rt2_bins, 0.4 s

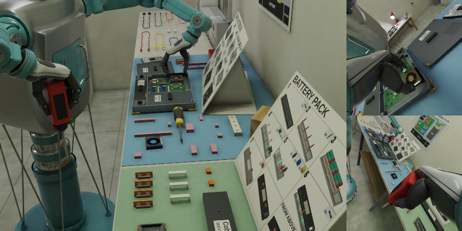R 335 -395 239, -2 15 -99, 62 78 10, 35, tips 14 13 124, 19 63 125, 4 63 125. L 432 339 58, 0 0 -100, 96 29 0, 55, tips 15 -12 124, 21 -82 126, 4 -82 125. Base. Camera 818 -1144 624, -24 86 -45, 97 24 -5

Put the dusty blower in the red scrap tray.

0 128 128 128 128 128 128 201 128 128 128 128 128 128 128 128 128 128 128 117 128 128 128 128 128 122 128 128 131 128 128 130 128 128 128 128
